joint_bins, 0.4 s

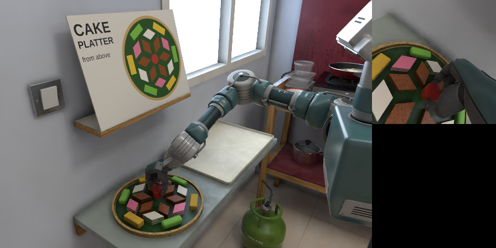R joints 95 25 -113 99 -127 72 -79, 594 -31 58, 0 0 -100, 96 -27 0, 17, tips 15 24 124, 15 69 126, 6 44 64, -10 43 57, -22 42 52. Torso joints 627. Base. Camera 238 673 666, 31 -85 -42, -94 -34 1

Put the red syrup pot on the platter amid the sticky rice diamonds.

124 128 126 128 121 124 131 6 128 128 128 128 128 128 128 128 128 128 128 128 128 128 128 128 128 128 128
